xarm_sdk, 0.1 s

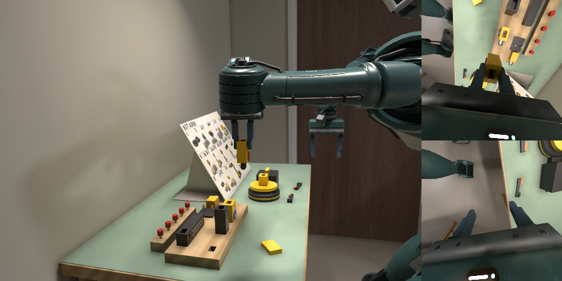R 332 -199 890, 0 0 -100, 95 31 0, 74. L 455 156 982, 0 1 -100, 95 31 0, 28. Base. Camera 3 922 1164, 58 -79 -18, -81 -58 -5
right.set_servo_cartesian([331.5, -198.9, 890.2, 179.9, 0.1, 107.8])
right.set_gripper_position(570)
left.set_servo_cartesian([455.1, 155.6, 981.7, -180.0, -0.4, 108.2])
left.set_gripper_position(214)
base.move(0.0, 0.0, 0.0)

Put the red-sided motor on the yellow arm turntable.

right.set_servo_cartesian([331.6, -199.1, 890.0, 179.9, 0.1, 107.8])
left.set_servo_cartesian([464.2, 103.5, 970.7, -180.1, -0.1, 108.2])
left.set_gripper_position(0)
base.move(0.1, 0.0, 0.0)
